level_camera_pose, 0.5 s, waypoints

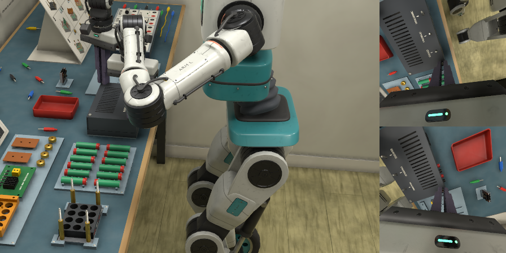R -230 903 1712, 0 100 0, -84 0 55, 7. L -124 902 1511, 0 100 0, 97 0 -24, 7. Base. Camera 984, 2 53 85, 100 -4 0
R443726678500600500416500555007 L469726628500600500597500476007 B500500500

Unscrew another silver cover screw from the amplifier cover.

R442726678500600500416500555000 L469726628500600500597500475000
